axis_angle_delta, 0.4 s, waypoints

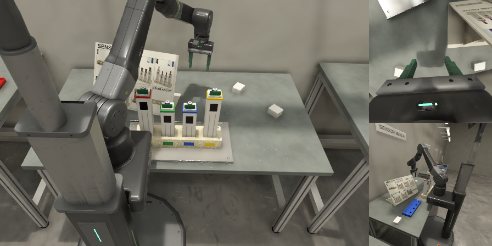R 566 -321 201, -11 3 -99, 25 97 0, 73. Base. Camera -521 -247 926, 70 -1 -72, 1 -100 2

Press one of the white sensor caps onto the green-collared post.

position: 8.0 6.0 -4.6; rotation: 0.04 0.06 -1.00 35.0
